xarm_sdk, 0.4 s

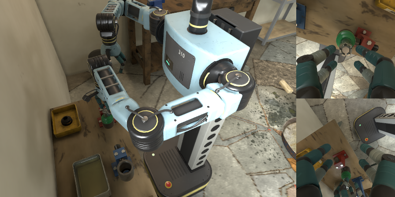R 309 -238 226, 0 0 -100, -87 50 1, 56, tips 19 -36 131, 19 36 131, -19 37 131, -19 -36 131. L 393 -64 160, 0 0 -100, 32 -95 0, 37, tips 19 27 131, 19 -27 131, -19 -26 131, -19 26 131. Base. Camera 457 494 778, -28 -63 -72, -91 41 0
right.set_servo_cartesian([308.9, -238.4, 225.8, 179.7, 0.2, -119.8])
right.set_gripper_position(424)
right.move_thumb(18.7, -36.1, 131.4)
right.move_index(18.6, 35.8, 130.6)
right.move_middle(-18.6, 36.6, 131.0)
right.move_ring(-18.6, -36.2, 131.1)
left.set_servo_cartesian([393.3, -63.6, 160.2, -179.8, 0.0, 18.6])
left.set_gripper_position(283)
left.move_thumb(18.5, 26.8, 130.7)
left.move_index(18.6, -26.5, 130.8)
left.move_middle(-18.6, -26.1, 130.8)
left.move_ring(-18.6, 26.1, 130.8)
base.move(0.0, 0.0, 0.0)

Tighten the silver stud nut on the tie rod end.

right.set_servo_cartesian([308.9, -238.2, 225.9, 179.7, 0.1, -119.8])
right.set_gripper_position(426)
right.move_thumb(18.7, -36.0, 131.4)
right.move_index(18.6, 36.2, 130.6)
right.move_middle(-18.6, 36.2, 130.9)
right.move_ring(-18.6, -35.9, 131.1)
left.set_servo_cartesian([405.3, -76.1, 158.3, -180.0, -0.1, 73.3])
left.move_thumb(18.5, 26.2, 131.6)
left.move_index(18.6, -26.5, 130.7)
left.move_middle(-18.6, -26.4, 130.9)
left.move_ring(-18.6, 25.4, 130.8)
